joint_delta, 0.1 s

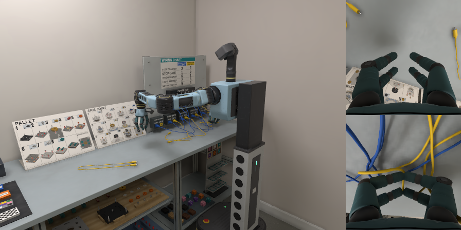R joints 30 60 -45 110 65 -94 120, 399 -298 21, -9 -2 -100, 15 -99 0, 0, tips 19 -5 110, 19 7 110, -19 7 110, -19 -8 110. L joints 70 83 -68 98 87 -92 -50, 436 454 161, 1 0 -100, -42 91 0, 24, tips 18 20 131, 19 -20 131, -19 -20 131, -19 20 131. Torso joints 742. Base. Camera -795 1304 626, 71 -66 -25, -68 -73 -2

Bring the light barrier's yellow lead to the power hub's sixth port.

R488503517497507502588500t500508494i500489491m500487490r500513490 L500500500500500500500501t500500500i500499500m500500499r500501500 B500500500
